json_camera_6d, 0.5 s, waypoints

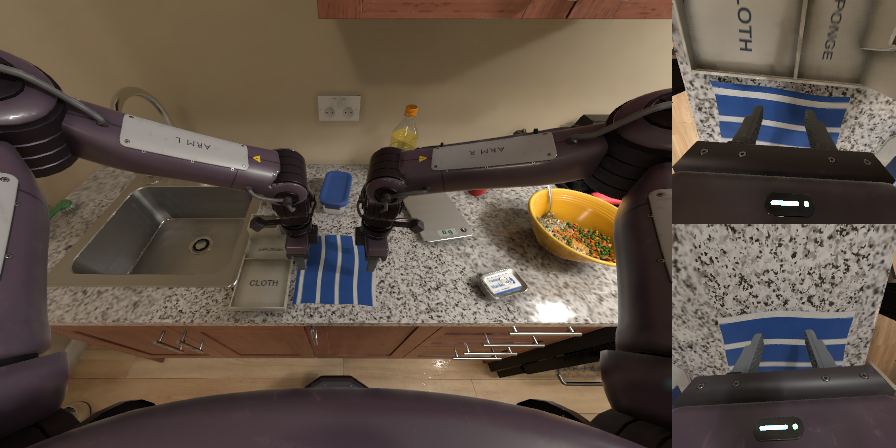R 90 89 602, 0 64 77, 0 77 -64, 54. L -88 85 607, 0 64 77, 0 -77 64, 54. Base. Head 0 50. Camera 578, 0 -64 -77
{"right": {"position": [0.090, 0.089, 0.602], "rotation": [1.000, 0.002, 0.002, -0.001, 0.771, -0.637], "gripper": 0.054}, "left": {"position": [-0.088, 0.085, 0.607], "rotation": [-1.000, 0.000, -0.004, -0.002, -0.769, 0.639], "gripper": 0.054}, "base": [0.000, 0.000, 0.000], "head": [-0.001, 0.873]}

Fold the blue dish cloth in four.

{"right": {"position": [0.089, 0.119, 0.635], "rotation": [1.000, 0.002, 0.001, -0.001, 0.771, -0.637], "gripper": 0.054}, "left": {"position": [-0.088, 0.116, 0.635], "rotation": [-1.000, 0.000, -0.004, -0.002, -0.769, 0.639], "gripper": 0.054}, "base": [0.000, 0.000, 0.000], "head": [0.000, 0.873]}
